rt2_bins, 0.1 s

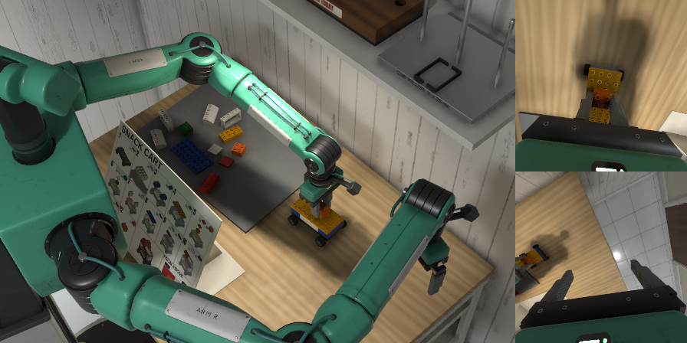R 655 -413 321, 0 0 -100, 0 -100 0, 110. L 636 -51 88, 0 0 -100, -95 -33 0, 31. Base. Camera 116 -1002 1580, 22 59 -78, 90 -42 -6

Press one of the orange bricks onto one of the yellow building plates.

0 128 128 128 128 128 128 0 128 128 127 128 128 128 255 128 128 128
